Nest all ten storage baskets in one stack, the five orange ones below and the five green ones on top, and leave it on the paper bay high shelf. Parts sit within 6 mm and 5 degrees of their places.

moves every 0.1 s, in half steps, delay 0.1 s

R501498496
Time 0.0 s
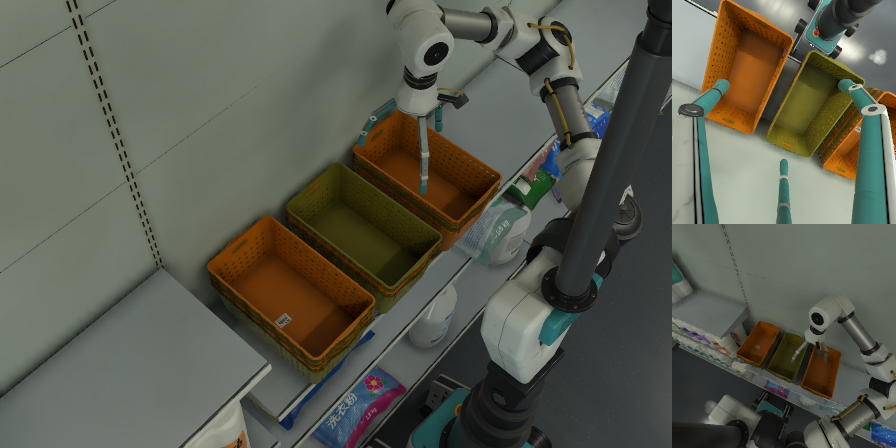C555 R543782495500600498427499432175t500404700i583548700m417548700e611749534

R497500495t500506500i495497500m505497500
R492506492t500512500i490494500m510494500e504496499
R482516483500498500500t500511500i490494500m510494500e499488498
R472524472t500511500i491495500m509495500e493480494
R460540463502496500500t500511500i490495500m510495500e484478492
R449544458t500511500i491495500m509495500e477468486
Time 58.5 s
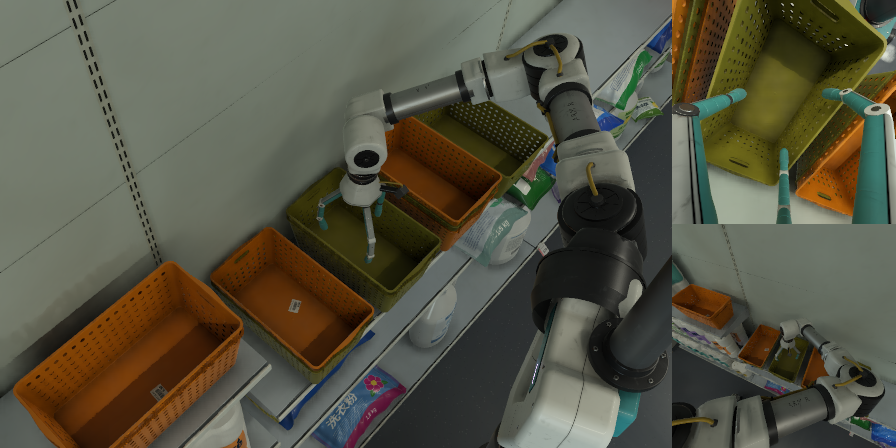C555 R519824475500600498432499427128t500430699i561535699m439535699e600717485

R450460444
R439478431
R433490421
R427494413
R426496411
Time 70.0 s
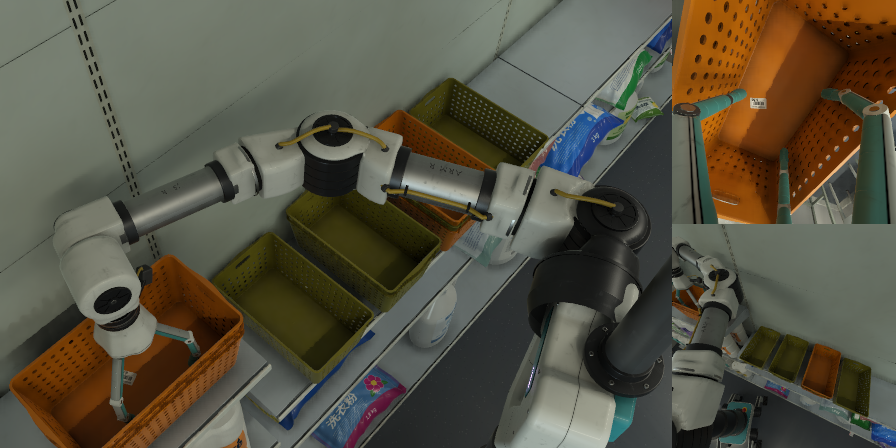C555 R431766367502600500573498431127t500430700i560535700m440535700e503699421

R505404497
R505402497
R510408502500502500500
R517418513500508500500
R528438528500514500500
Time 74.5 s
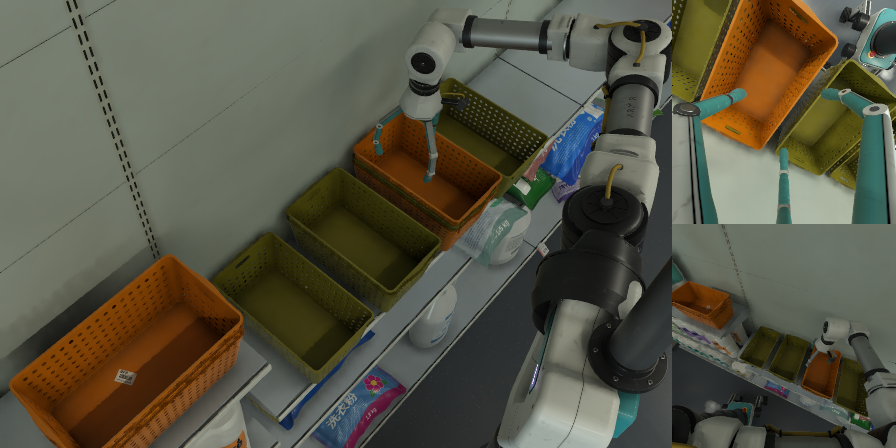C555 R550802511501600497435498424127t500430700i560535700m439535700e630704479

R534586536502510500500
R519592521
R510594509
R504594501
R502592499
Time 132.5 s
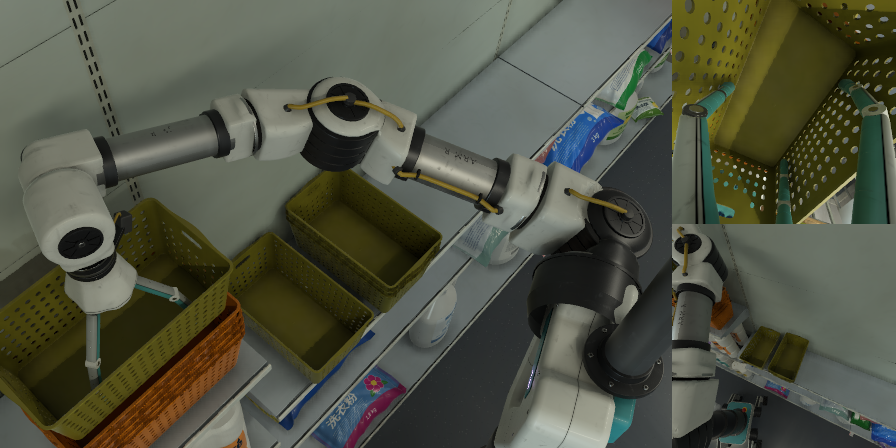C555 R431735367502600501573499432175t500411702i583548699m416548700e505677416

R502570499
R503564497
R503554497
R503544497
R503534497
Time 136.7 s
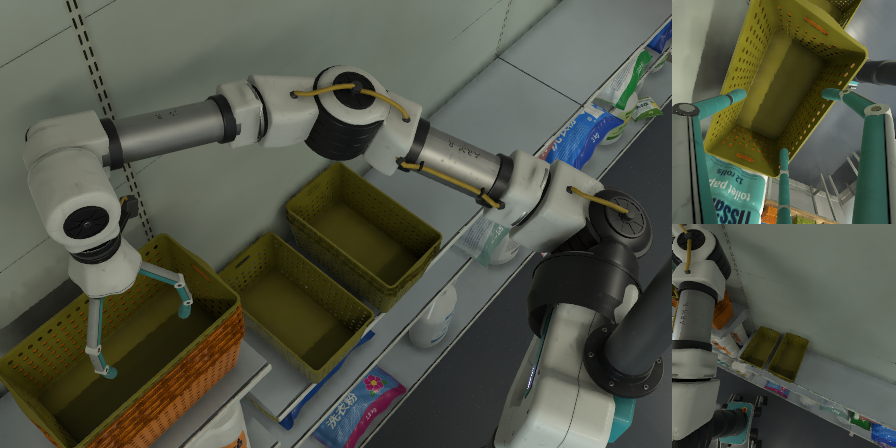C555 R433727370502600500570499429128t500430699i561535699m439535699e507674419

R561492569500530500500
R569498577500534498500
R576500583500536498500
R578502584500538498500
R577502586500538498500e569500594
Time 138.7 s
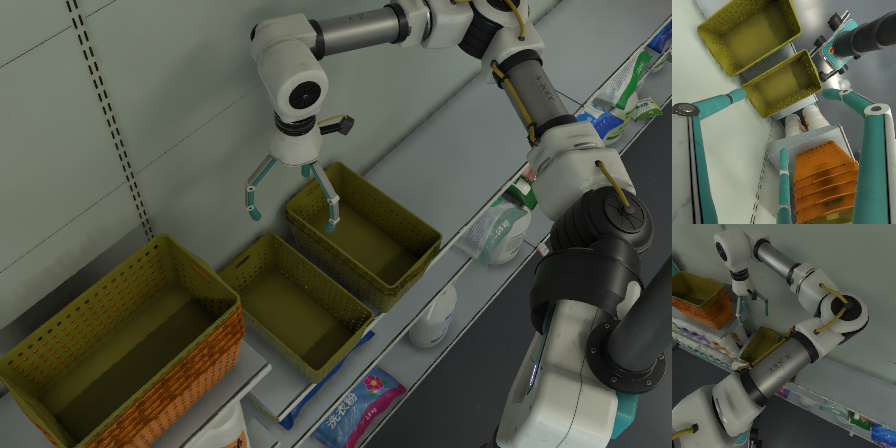C555 R489751439501600499478499402128t500430699i561535699m439535699e567689481

R550584556500524500500
R552586556500524498500
R549586558500524500500
R549586558500526500500
R549588558502526500500e568528507
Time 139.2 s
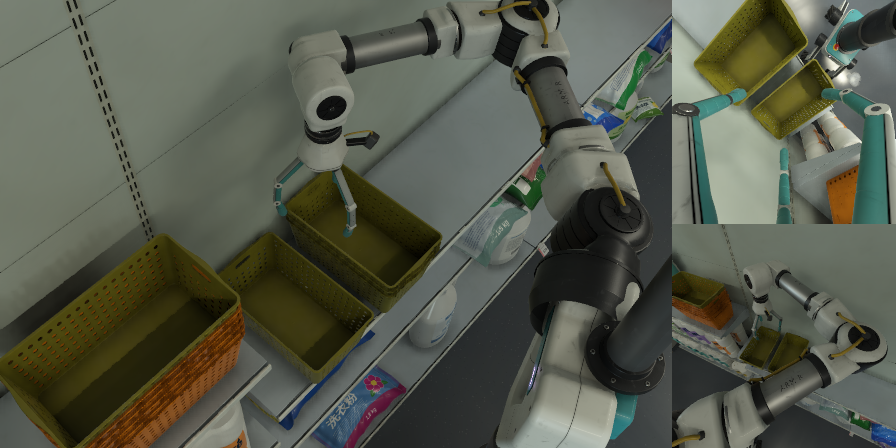C555 R500771452501600498460499408128t500430699i561535699m439535699e582697485

R549586558502526500500
R548586556502524500500
R550588554500524500500
R549590552500524500500
R543590548500522500500
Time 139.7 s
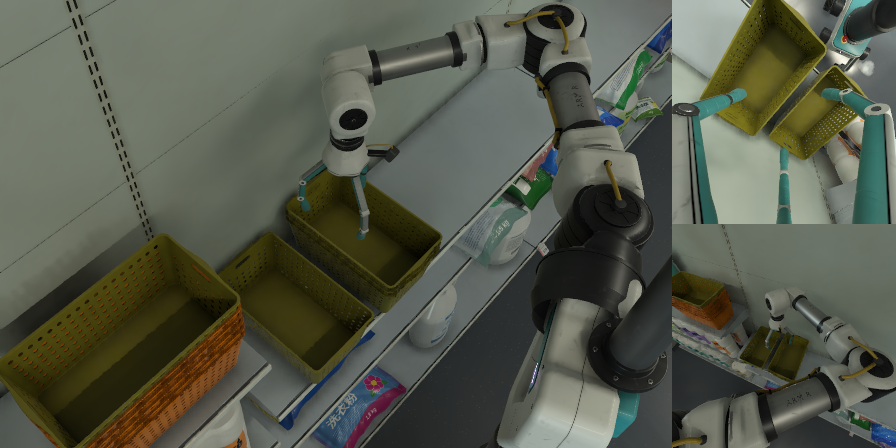C555 R511791466501600498443499418128t500430699i561535699m439535699e596703486

R537592540502518500500
R527594532502514500500
R517596521502510500500
R510596511
R505598505e477522500
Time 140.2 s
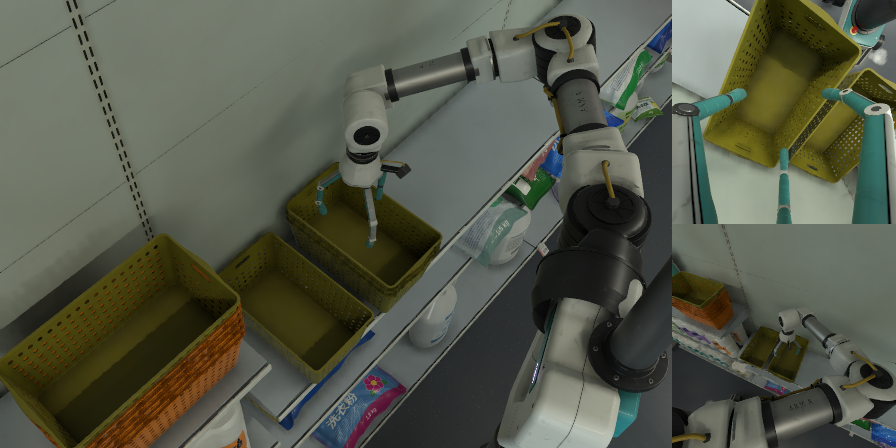C555 R518812475501600498432499426127t500430699i561535699m439535699e601708486

R503596503
R502592499
R503584495
R504576493
R501560494
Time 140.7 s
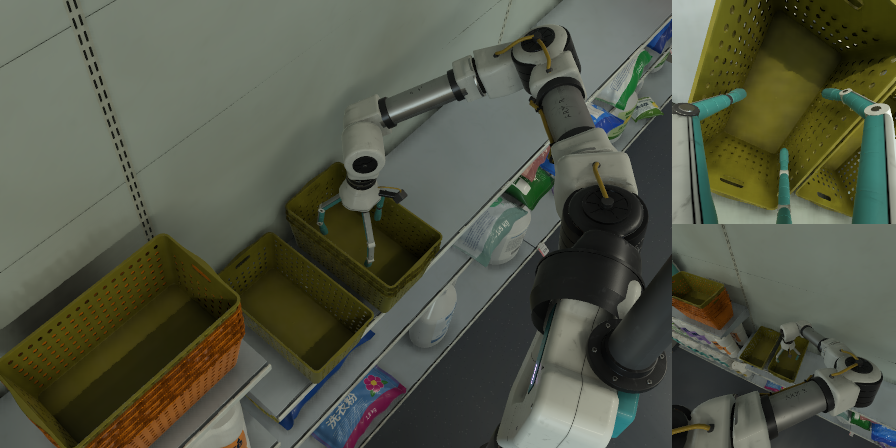C555 R519833476501600498432499427127t500430699i561535699m439535699e594714486

R501542496
R501524496
hold
hold
hold
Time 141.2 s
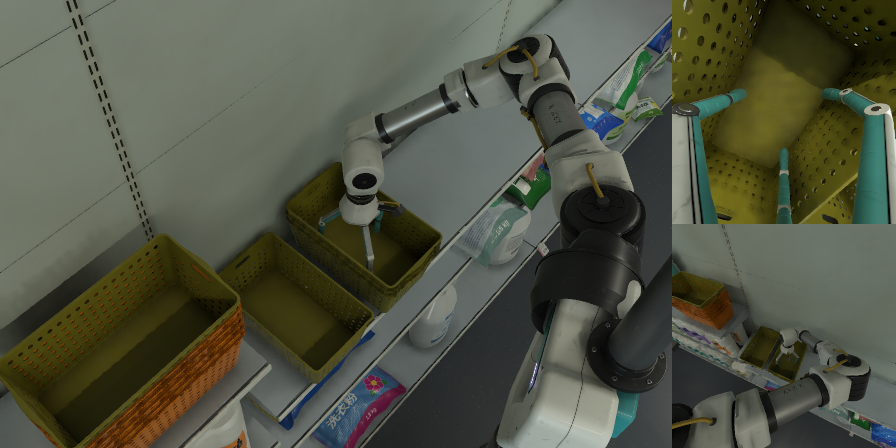C555 R519843476501600498432499427127t500430699i561535699m439535699e591718485

Rt500498500i502501500m498501500
Rt500492500i507504500m493504500
Rt500487500i511506500m489506500
Rt500485500i513508500m486508500
Rt500484500i514508500m486508500
Rt500488500i511506500m489506500
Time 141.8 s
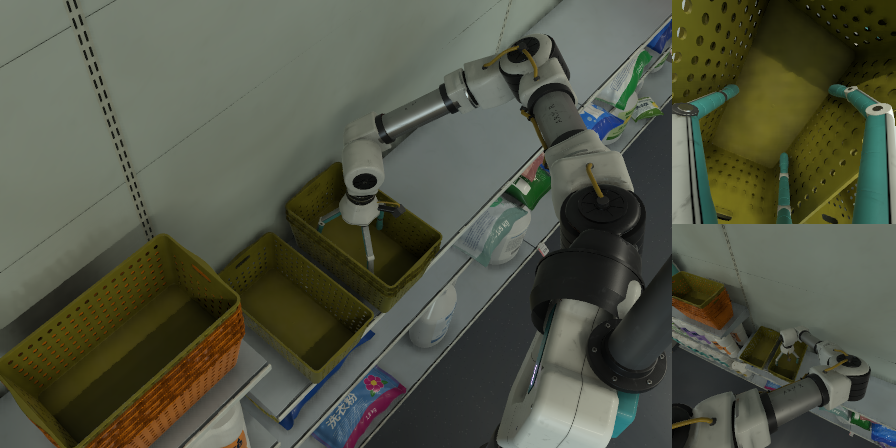C555 R519843476501600498432499427156t500416699i573542699m427542700e591718485

hold
Rt500494499i503503500
Rt500493498m497504499
Rt500492498i502504499m497505499
Rt500491497m497506498
Rt500490497i502505498m497506498
Rt500489496m496507497
Rt500488496i503506498
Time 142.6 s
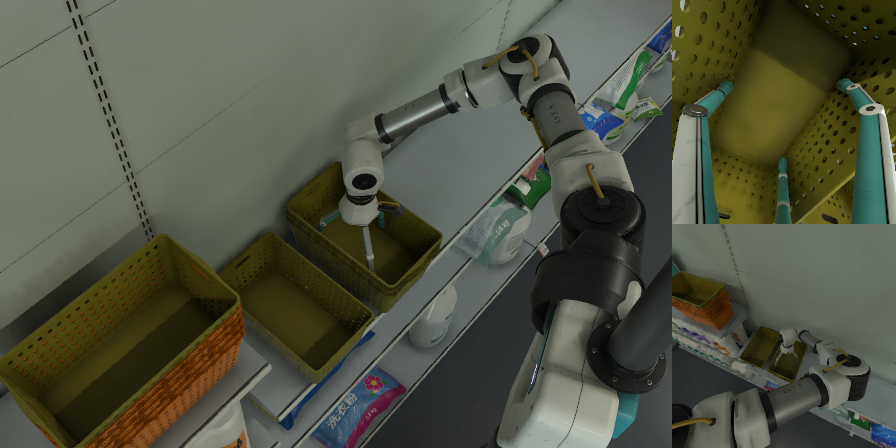C555 R519842476501600499432500427174t500409702i583546700m418545701e591718485

R502498499t500487495m496508497
R503490497t500486495i503507498m496509497
R503480497t500485494m495509497
R501460494t500484493i503508497m495510496
R501442494498502501500t500483493m495511496
R502422492t500482493i504509497e530468504
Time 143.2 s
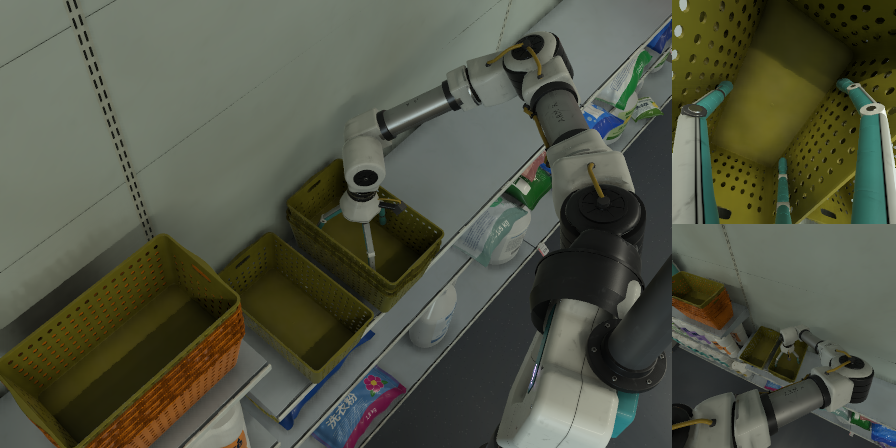C555 R519839476500600498432499427174t500408701i583545700m418545700e592717485

R504406493t500481493m494512496
R504392491i504510497m494513496
R506384491t500480492i504511497
R507378489500498498500t500479491m493514495
R504380484500496498500t500478491i504512497m493515495
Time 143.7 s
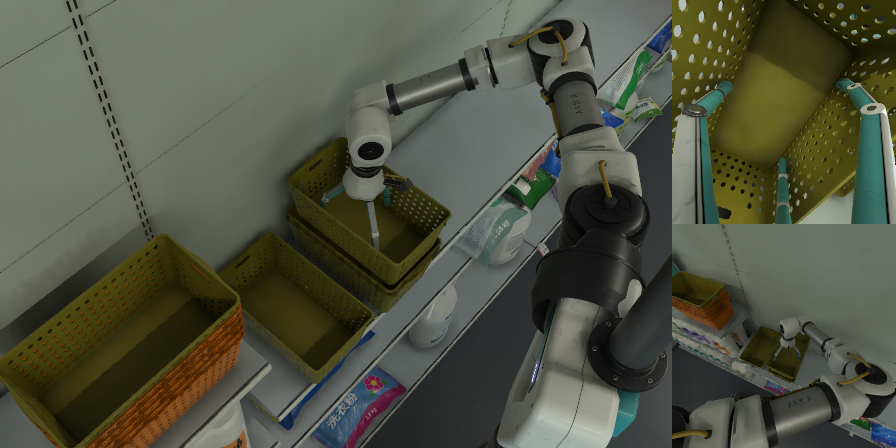C555 R520817474500600498431498427174t500408701i583545700m418545701e600710486

R498382475500492500500t500477490i504513496m493516494
R491386469500488500500
R486388459500484500500t500476490i504514496m492517494
R479390453500482498500t500475490i504514496m492517494
R473392446500478498500i504515495m492518493e470474503
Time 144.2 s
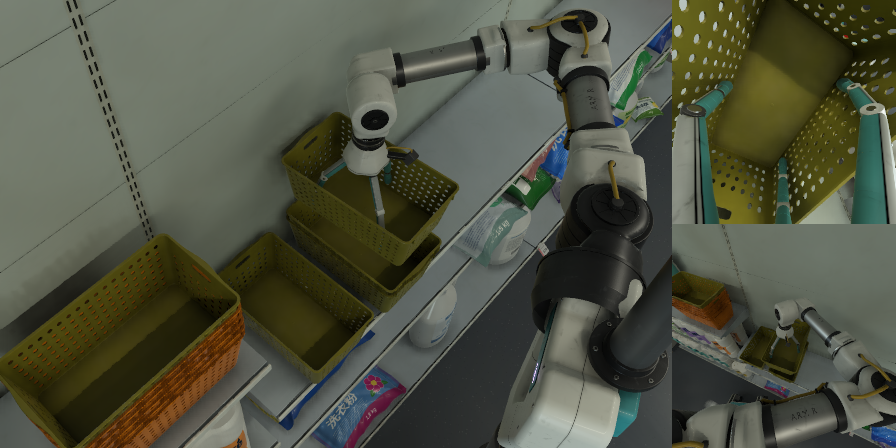C555 R519792469500600498437498422174t500408701i583545700m418545700e605705486

R468394440500476498500m492519493
R466396440500474500500t500475489i505516495m491519493
R466398440500474500500i505516495m491520493
R467398442500474500500i505517495m491520492
R470400441500474498500m491520492e449466497
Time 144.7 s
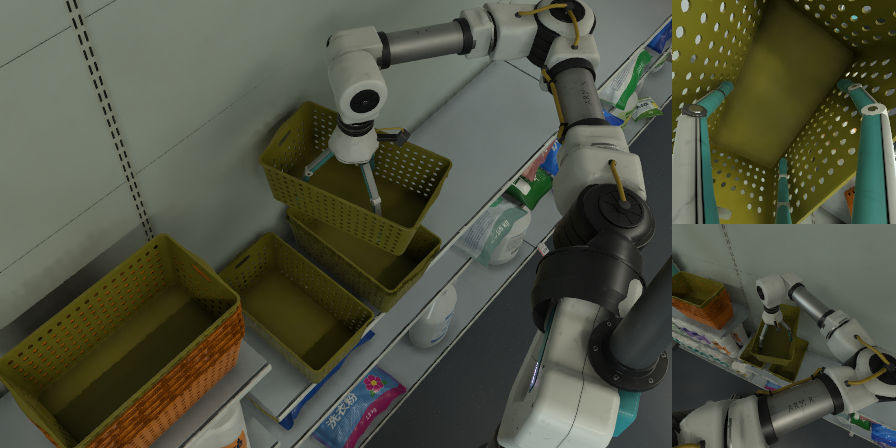C555 R511770457500600498453498412174t500409701i583547700m417546700e596699486

R468400440500474500500m491520492
R466400440500474500500m491520492
R464400437500474500500i506516494m491521492
R464400437500474500500m490521492
R466400438500474500500
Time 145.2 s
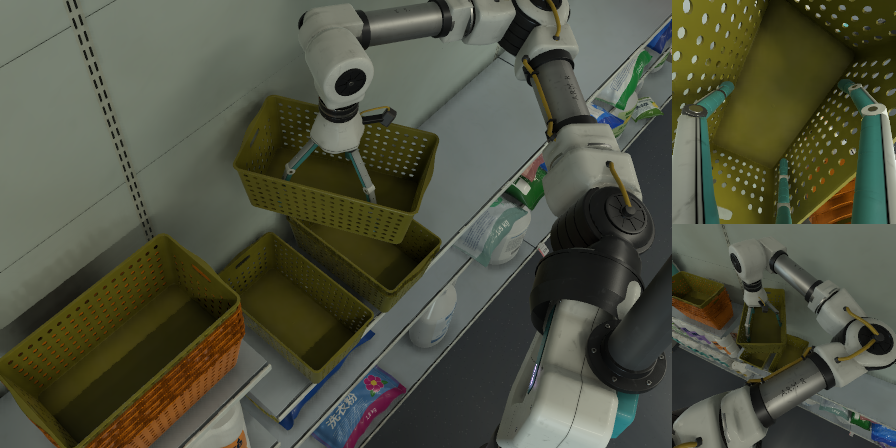C555 R504749444501600498471498404174t500410702i583547700m418547700e583691485

R466400438500474500500i506516495e441452479
R465402435500472500500
R460408432500470500500m490521491
R452420430500466500500i506516494
R444432428500462500500m489521491e429450461
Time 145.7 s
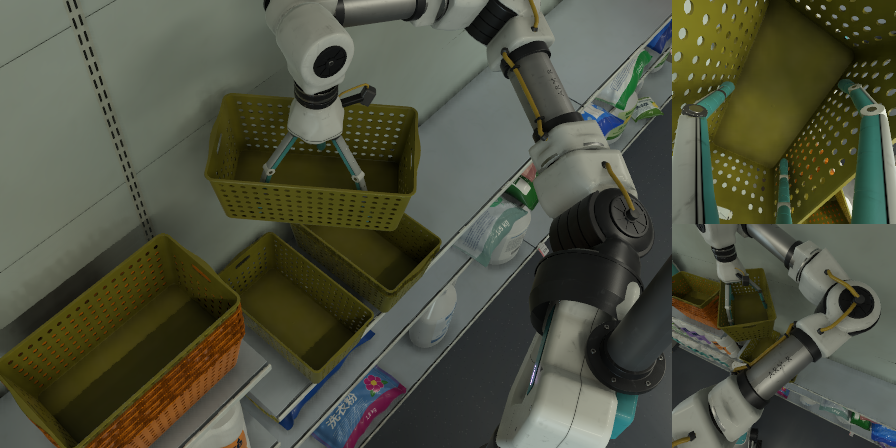C555 R495728430502600498492498400174t500411702i583548700m417547700e567680479

R443452426500460500500e433448456
R441468425500458500500
R441484425500458500500m489522491
R436492428500458502500i506516494
R433496429500458502500
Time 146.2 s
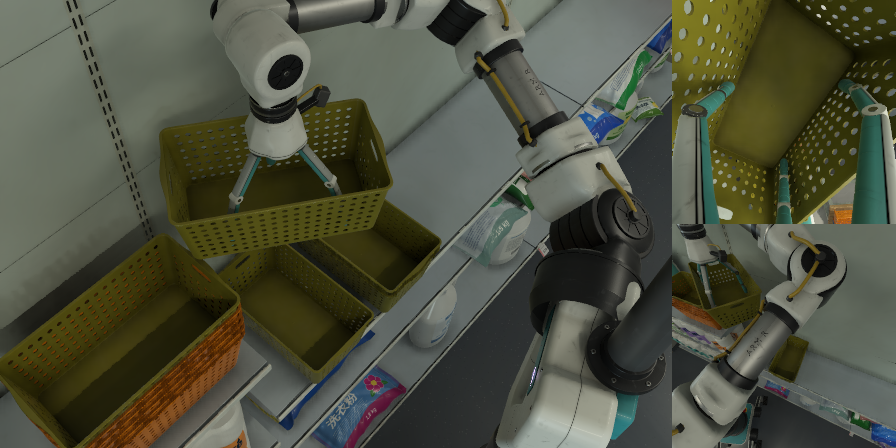C555 R482720414503600499523498403175t500411702i583548700m417548700e550670469

R433498431501458502500m489522490
R435498430501458502500
R438496428500458502500m488522490
R436496426500458502500
R434496427500460502500i507516494m488522490
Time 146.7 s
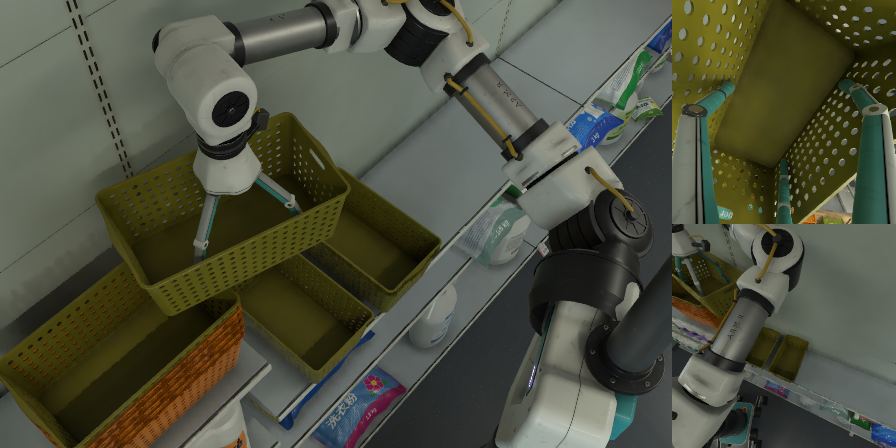C555 R467720399503600499553498415175t500411702i583548699m417548700e534669457

R427496424501464502500
R421496422500470502500
R415498419500480500500
R415500421500488502500
R418500425
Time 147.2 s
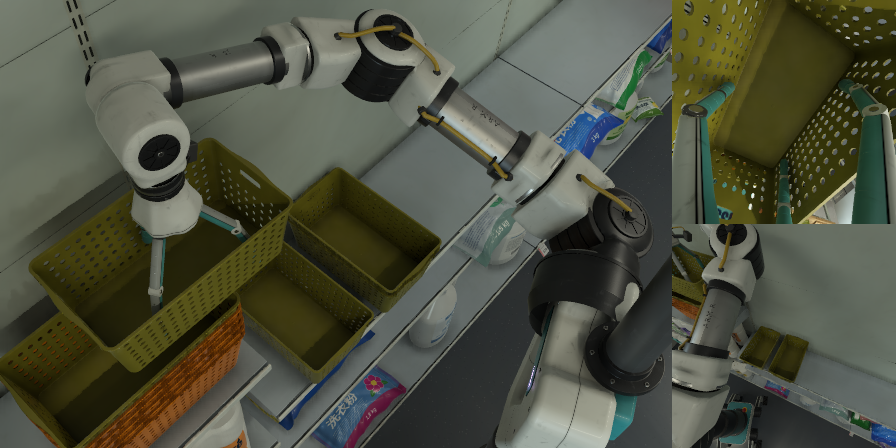C555 R449719383504600500572497430175t500411702i583548699m417548700e518669439

R424500433501498502500
R434506442m488522490
R447516449
R462532463
R477548478
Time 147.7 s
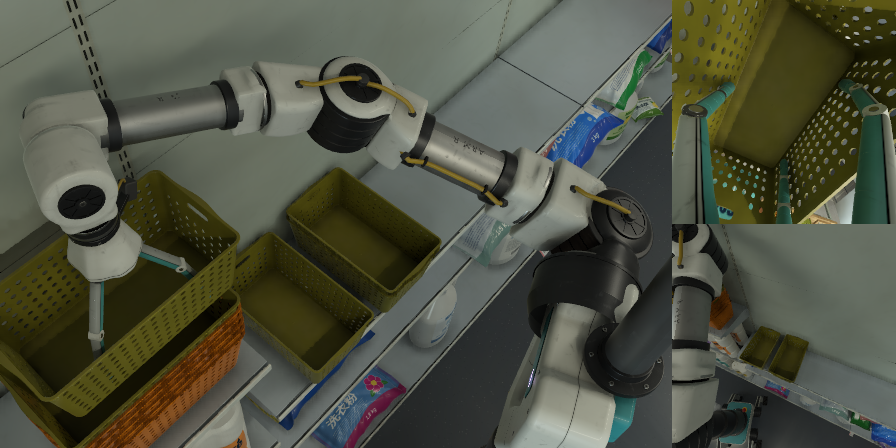C555 R434722369504600500573497431175t500411702i583548699m416548699e508670418

R488562489i507516495
R497568495
R501572496
R503570497
R505566497
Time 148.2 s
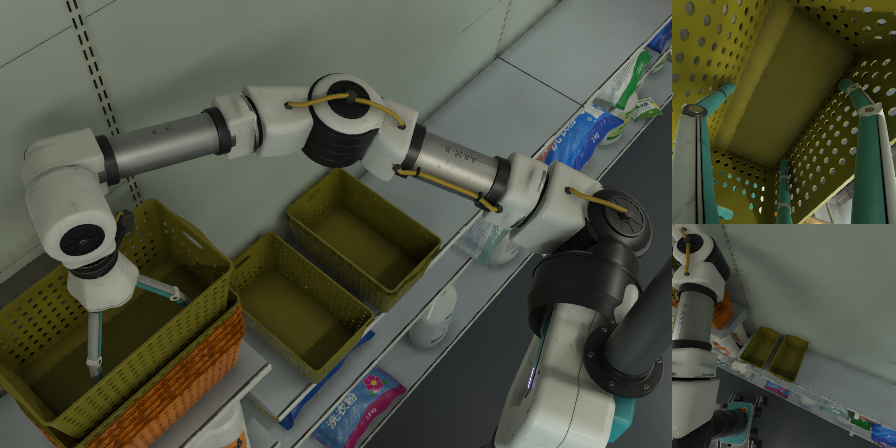C555 R431736368503600500573498431175t500411702i583548700m416548699e505677417

R502556499i507516493
R502544499
R501534494
R501528494
R501524494
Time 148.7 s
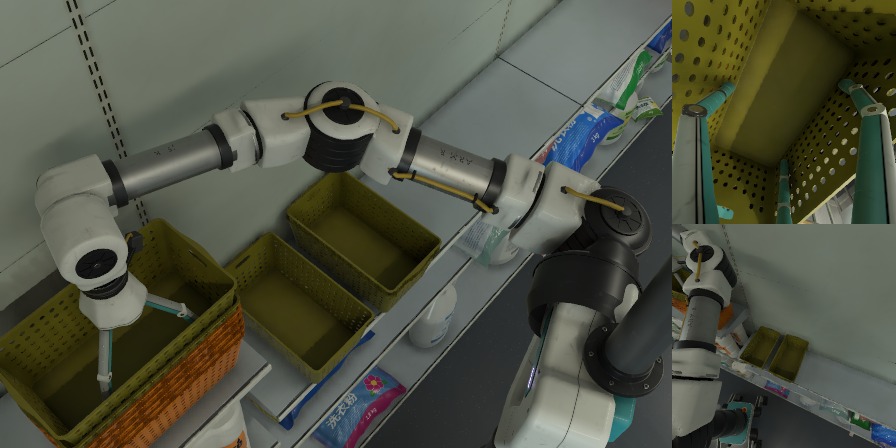C555 R431748368503600500573498431175t500411702i584548700m416548699e505683420

R501514496
hold
hold
hold
Rt500494496i497501498m502503498
Rt500503498i490495500m510496500
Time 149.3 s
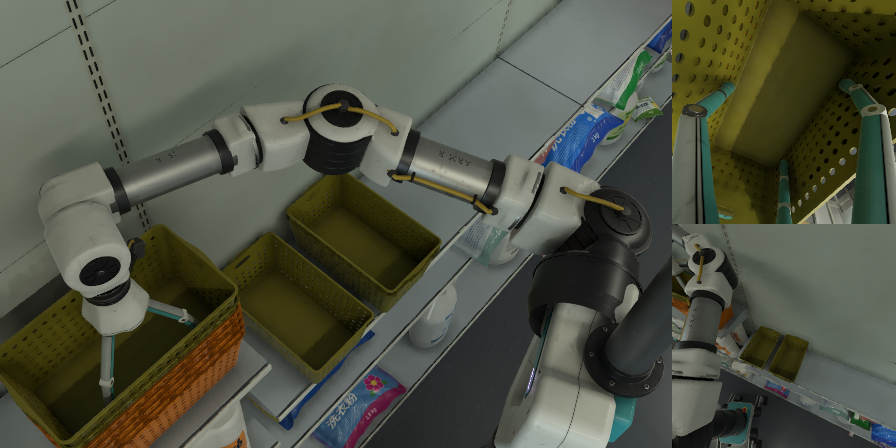C555 R431750368502600500573498431175t500411702i584548699m416549699e504685420

Rt500507498i488493500m512493500
Rt500512500i488492501m512491501
Rt500512500i489493500m511492500
Rt500507500i495497500m505497500
Rt500515501i482489502m519489502
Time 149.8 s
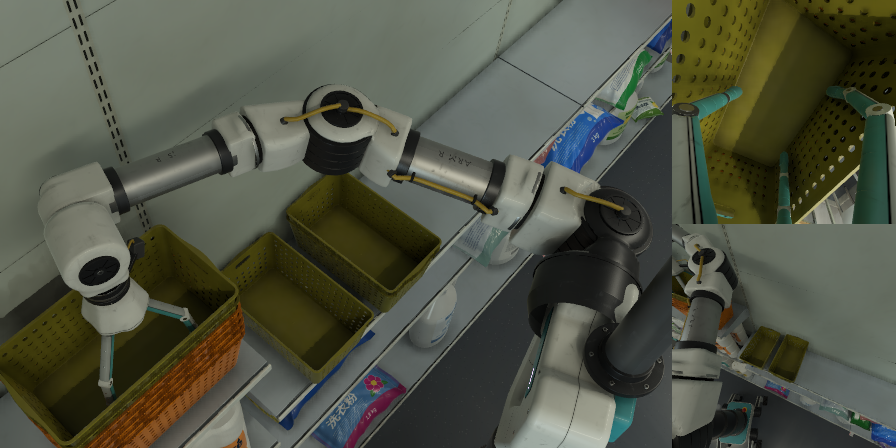C555 R431750368503600500573498431138t500425700i565538699m434538699e504685420

Rt500502500i498498500m503498500
Rt500506500i492495500m508495500
R503494497t500497499i504503499m495503499
R503486497
R503470497t500497500
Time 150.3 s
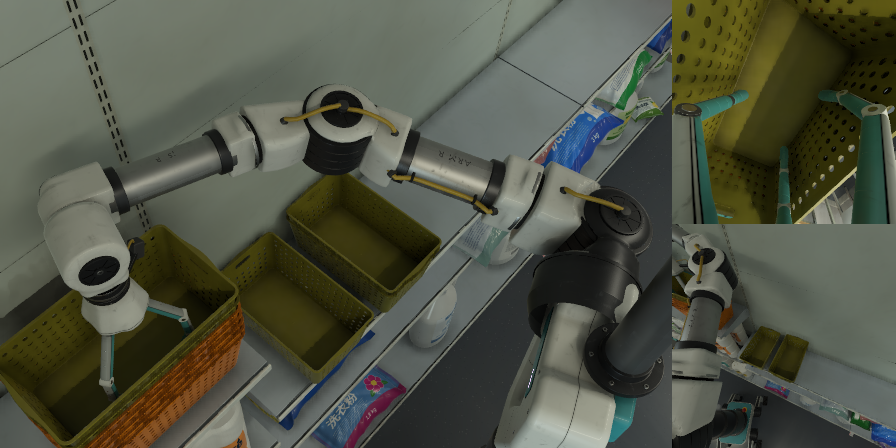C555 R431750368503600500573498431122t500432699i558534700m442534700e504685420

R503454497
R501436496501500502500i501500500
R501418496
R499406496
R501402496
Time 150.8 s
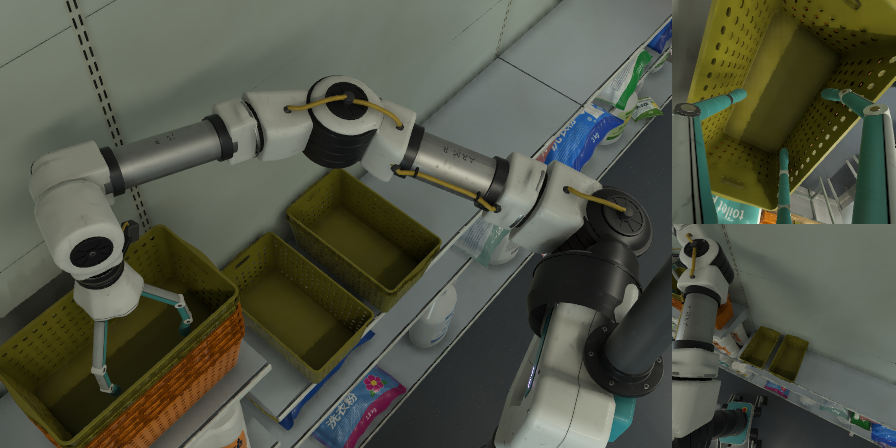C555 R431738368502600500573499431127t500430700i560535700m439535699e505679419

R508410502500502500500
R516422510500506500500
R529440526500512500500
R539460541502518500500
R550480556502524500500e534482570
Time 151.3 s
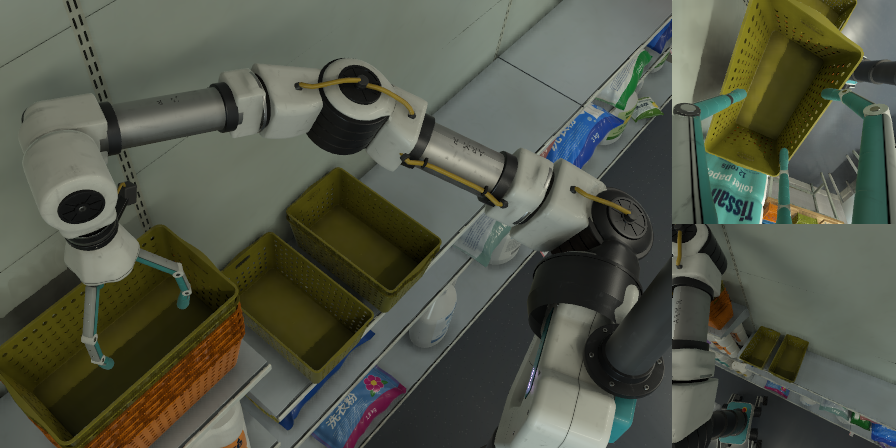C555 R434721371501600500570499428127t500430700i560535700m439535699e508670417

R560492565500530500500
R568496575500534498500
R574498583499536498500
R575500587500538498500
R576500590500538498500
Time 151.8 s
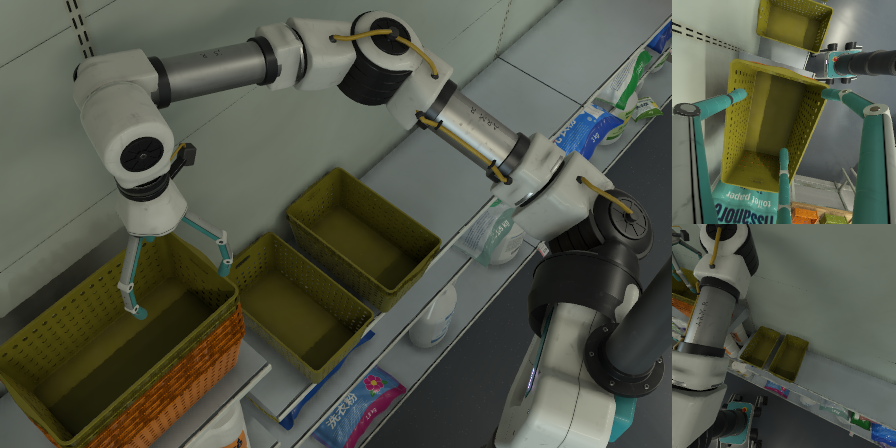C555 R447719387501600500551500414127t500430700i560535700m439535699e517668436

R577498588500538498500
R575500585500538498500
R573504585500538498500
R574512583500538498500
R572522582500538498500
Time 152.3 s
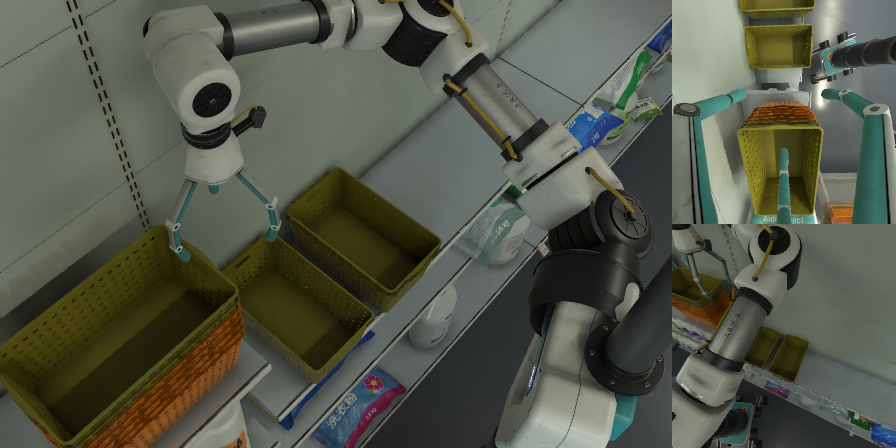C555 R464720408501600500523500403127t500430700i560535700m439535699e533669456

R573532578500536498500
R568544575500534498500e583528564
R565558570500532500500
R558572564500530500500
R553582559500526500500
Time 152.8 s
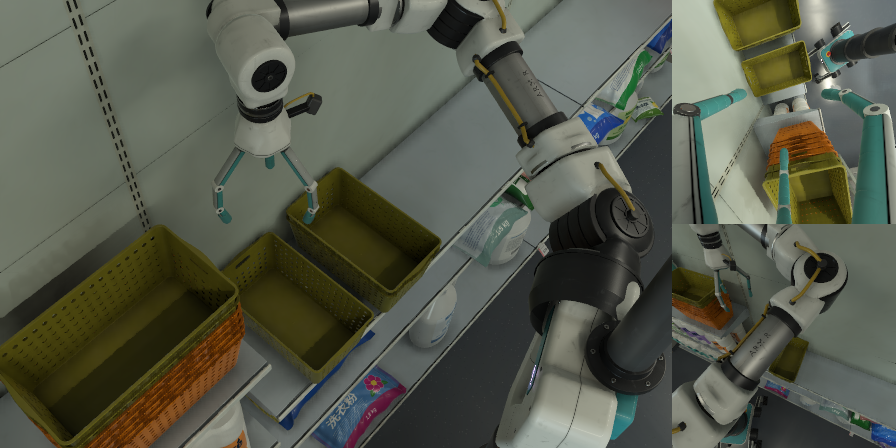C555 R479729426501600499497499400127t500430700i560535700m439535699e551674471

R548588556500524498500
R546590553500524498500
R547590549500524498500
R549590550500522500500
R545590549500522500500
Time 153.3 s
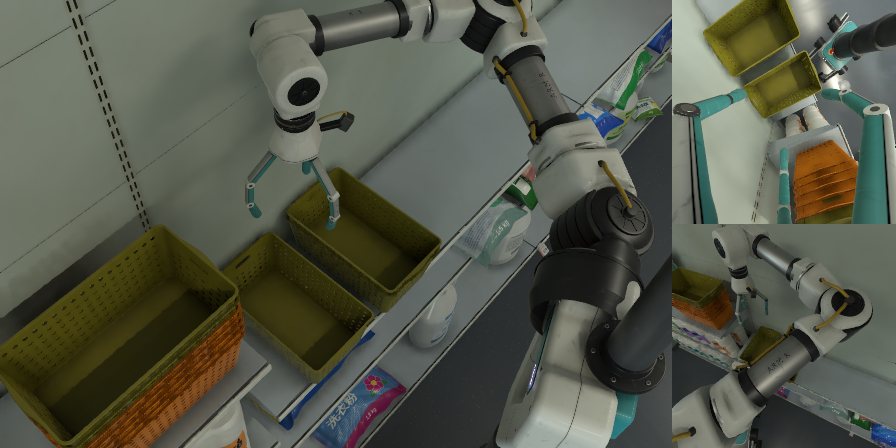C555 R489749439502600499478499402127t500430700i560535700m439535699e566684480

R543588550500522500500e567538521
R541588550500524500500
R539588551500524500500
R542590552500524500500
R544590553500522500500
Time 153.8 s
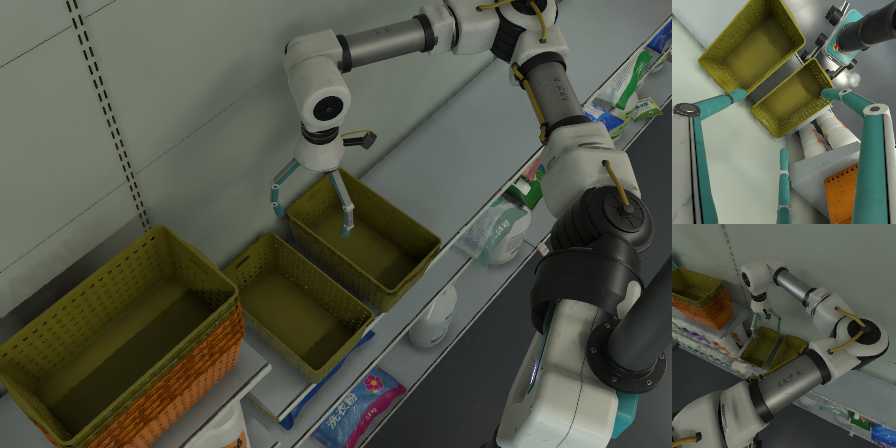C555 R499770451501600498461499408127t500430700i560535700m439535699e579693485

R546590553502522500500
R542588552502522500500
R541588550502524500500
R543586550500524500500
R545586549500522500500
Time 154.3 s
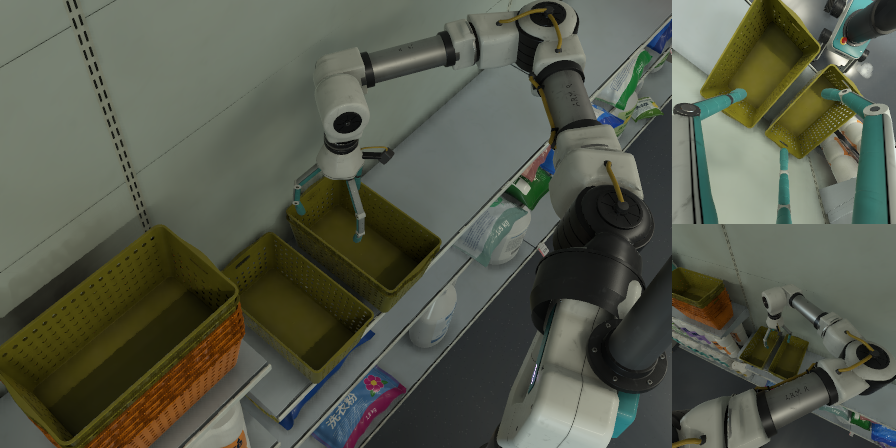C555 R508790463501600498446499416127t500430700i560535700m439535699e591701486

R546588547500522500500
R541592543502518500500e531518500
R532596537502516500500
R522596526502512500500
R516596517500510500500
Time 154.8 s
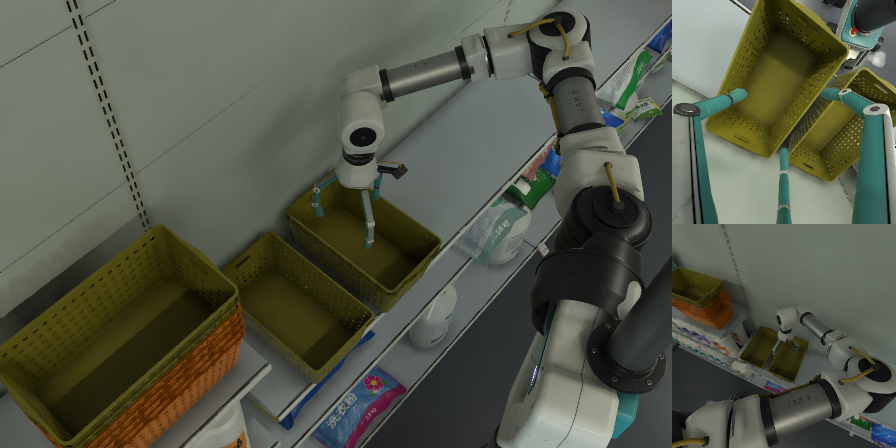C555 R517811474501600498434500425127t500430700i560535700m439535699e599706486

R511594507
R504592501
R503592497
R501592496
R502588499e468528496
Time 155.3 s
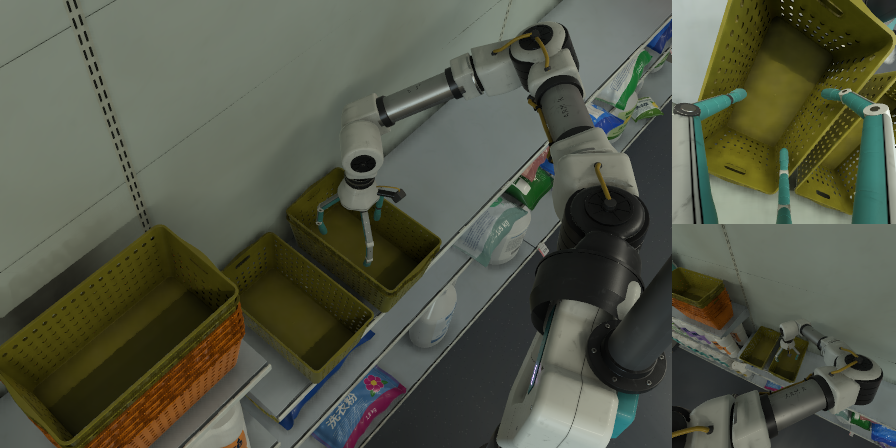C555 R519832475502600498431500427127t500430700i560535700m439535699e594712486

R502576499
R502558499
R502540499
R500522498
hold
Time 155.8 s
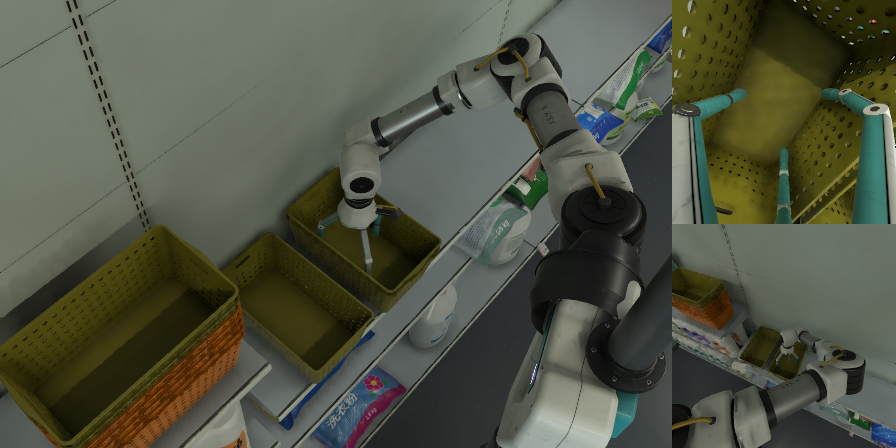C555 R519847476501600498431500427127t500430700i560535700m439535699e587718485

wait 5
R500498498
hold
hold
hold
Rt500497500i503502500m497501500
Rt500491500i508504500m493504500
Rt500487500i512507500m489507500
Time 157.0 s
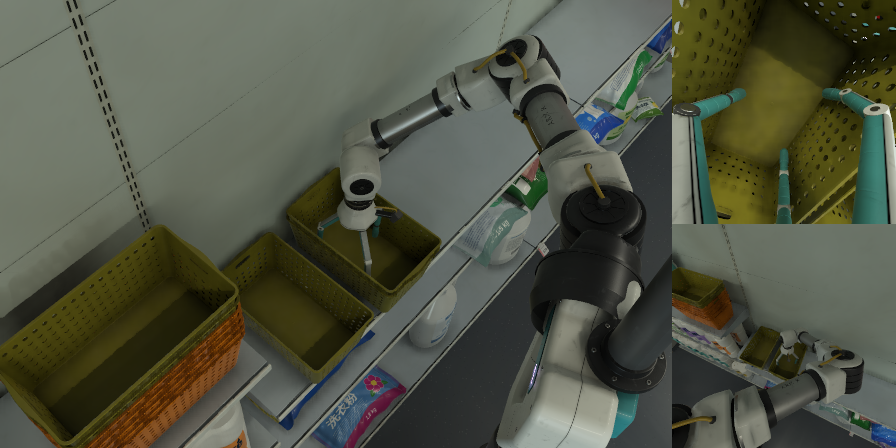C555 R519848476501600498431499427131t500428700i562536700m437536700e587719485

Rt500485500i514508500m486508500
Rt500484500i514508500m486508500
Rt500489500i510506500m490506500
hold
Rt500494498m497503499
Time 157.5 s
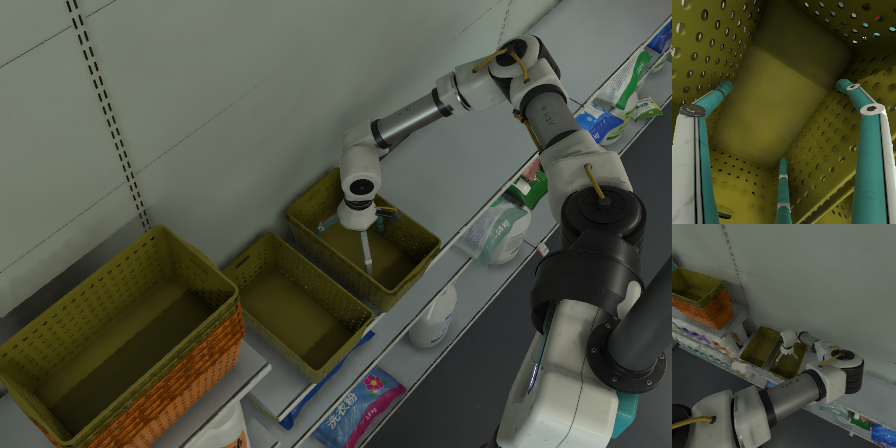C555 R519848476501600498431500427173t500409701i582545701m419545701e587719485

Rt500493498i502504499m497504499
Rt500492497i503505498
Rt500491497m497505498
Rt500490497m496506498
Rt500489496i503506497
Ri504507497m496507497
R502496499t500488495i504508497m496508497
R503488497t500487495
R503478497t500486495i504509497m496509497
R501462494t500485495i505509497
R504446493501500502500t500484494i505510497m496510496
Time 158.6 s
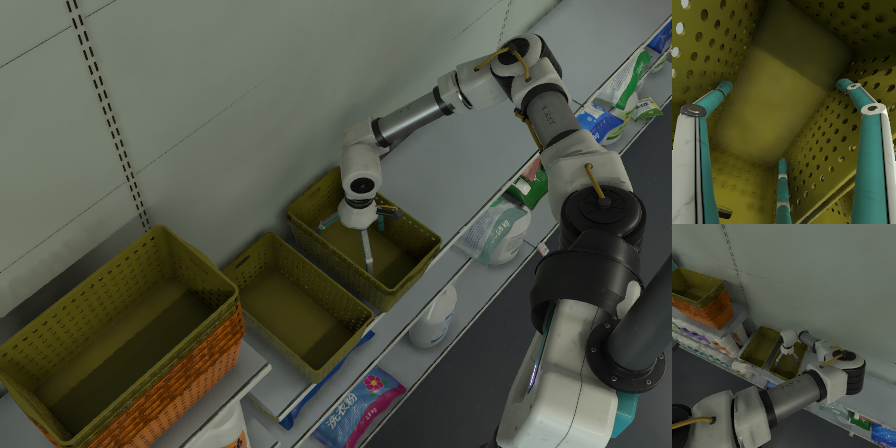C555 R519846476501600498431499427174t500408701i582545700m417545700e588718485

R504424491t500483493m495511496
R507406489t500482493i505511496
R509392490i505512496m495512497
R509384490t500481492i506512496m495513496
R507380487t500480492i506513496e545464501
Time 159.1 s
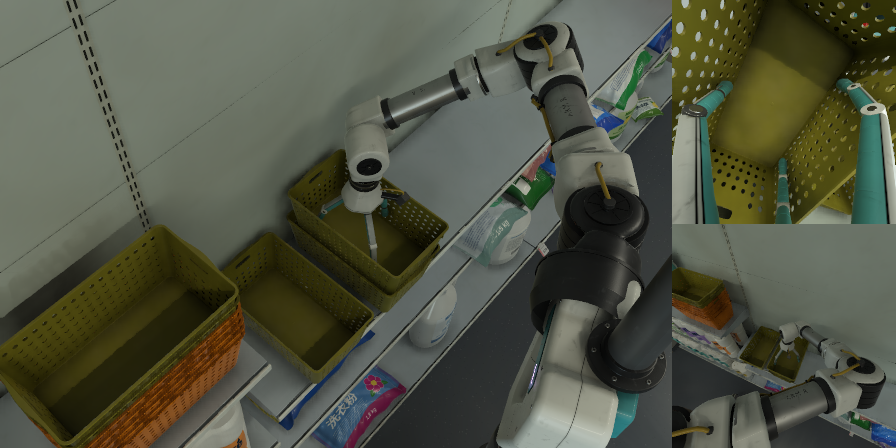C555 R520828475500600499431499427174t500408701i582545700m417545700e596712486

R504380484500496500500t500479491m495514495
R500380477499494498500t500478491i506514495m494514495
R493382471499490498500t500477490
R484386465500486498500t500476490m494515495
R479390460500482500500t500475490i506515495
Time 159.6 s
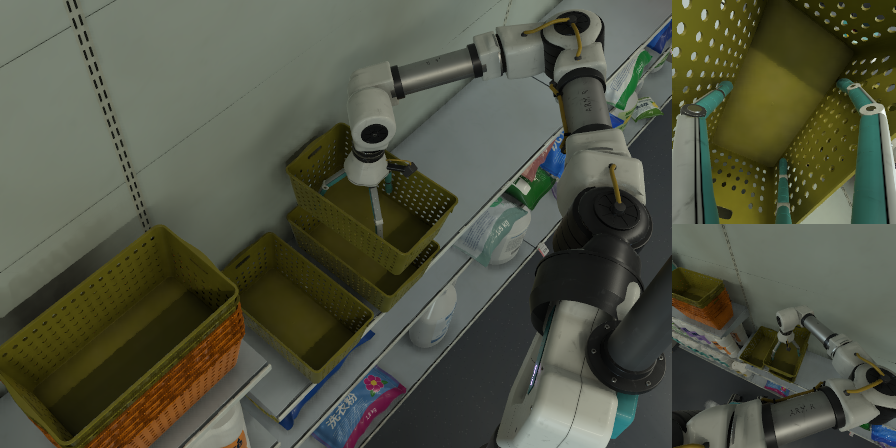C555 R520802471500600498434499425174t500408701i583546700m417546700e604705486

R474392454500480500500t500474489i506516494
R472392449500478500500i507516494m493516495e473470501
R468396447500478498500i507517494m493517495
R469398445500476498500i507517494m493518494
R471400443500476498500
